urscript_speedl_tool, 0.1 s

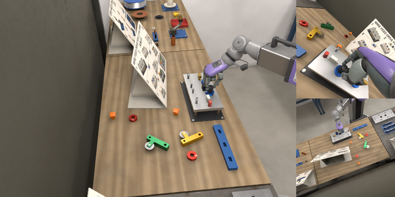R 257 722 875, -1 100 0, -100 -1 -8, 4, tips 8 30 122, 21 64 123, 6 34 81, -8 30 75, -18 32 65. Base. Camera 834, -3 67 75, 100 5 0

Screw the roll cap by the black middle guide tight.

speedl(in_tool([0.000, 0.000, 0.000, 0.00, 0.00, 0.00]), a=5)
rq_move(255)
set_thumb([0.000, 0.000, 0.000])
set_index([-0.012, 0.001, 0.001])
set_middle([0.000, 0.000, 0.000])
set_ring([0.000, 0.000, 0.000])
set_little([0.000, 0.000, 0.000])
set_base([0.000, 0.000, 0.00])
